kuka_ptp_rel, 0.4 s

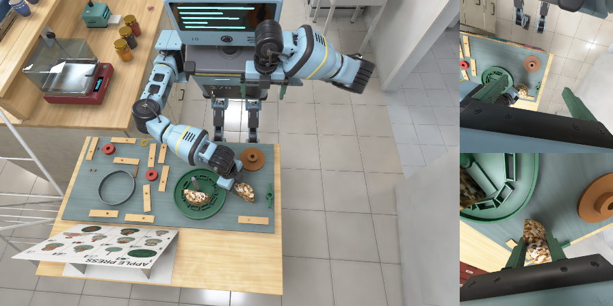R joints 125 9 -98 78 100 -71 1, 554 49 95, 10 23 -97, -92 39 0, 39. L joints 151 29 -71 101 131 -116 87, 345 123 396, 0 0 -100, 0 100 0, 110. Torso joints 409. Base. Camera 893 87 1051, -45 -7 -89, -8 100 -4

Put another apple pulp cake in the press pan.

R: PTP_REL {A1 8.05, A2 -1.38, A3 4.62, A4 1.27, A5 6.68, A6 -6.48, A7 -0.41}
R: GRIP(29.0)
L: PTP_REL {A1 0.37, A2 -0.31, A3 0.09, A4 -0.46, A5 0.09, A6 -0.24, A7 0.02}
SET_torso({t1 -2.0})
